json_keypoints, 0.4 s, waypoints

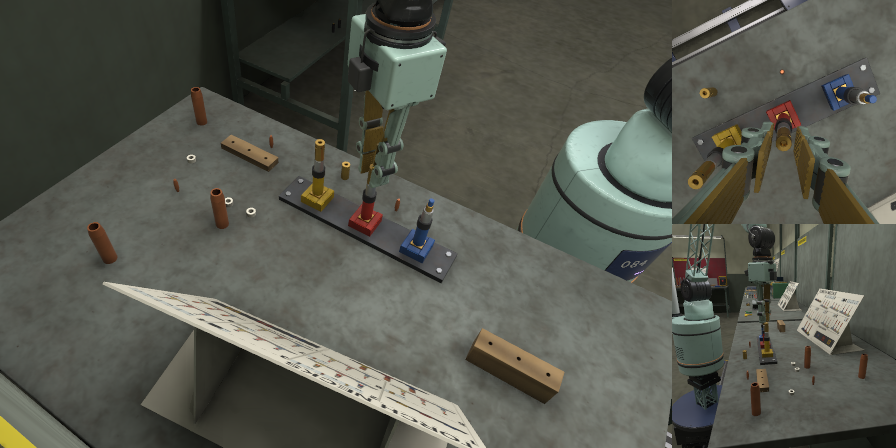R 0 -584 161, 0 0 -100, 98 21 0, 27. Base. Camera 545 -819 699, -62 20 -76, 23 97 6
{"arm": {"points": [0.1, -583.8, 280.9, -22.9, -589.0, 160.9, 23.3, -579.2, 160.9]}, "base": [0.0, 0.0, 0.000]}

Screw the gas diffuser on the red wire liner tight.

{"arm": {"points": [-0.8, -584.3, 281.7, -15.6, -602.7, 161.8, 14.5, -566.4, 161.7]}, "base": [0.0, 0.1, 0.000]}
